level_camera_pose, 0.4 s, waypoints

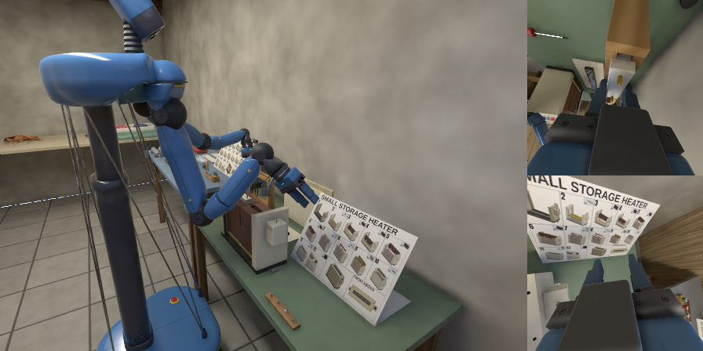R 155 379 851, 71 70 -12, 44 -57 -69, 47. L -58 501 1642, 30 82 -49, 86 0 51, 29. Base. Camera 708, 0 32 95, 100 0 0
R539595463571570488544443431047 L486625661530582451586500551029 B500500500

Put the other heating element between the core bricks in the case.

L486616661529582451586500551000
